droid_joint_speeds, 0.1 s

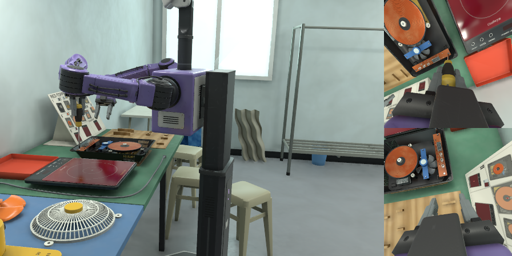R joints 110 45 54 77 -11 -80 -66, 569 -206 141, -10 57 -82, 98 18 0, 54. L joints 100 33 90 95 -42 -117 -106, 507 99 217, 0 0 -100, 46 89 0, 29. Torso joints 734. Base. Camera -405 1426 510, 27 -94 -22, -96 -29 4

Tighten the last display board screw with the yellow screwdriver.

[0.01, 0.01, 0.00, 0.01, 0.00, 0.00, 0.00, 0.42, 0.42, -0.01, -0.48, 0.05, 0.06, 0.43, 1.95, 1.00, -0.001, 0.000, 0.000, 0.00]
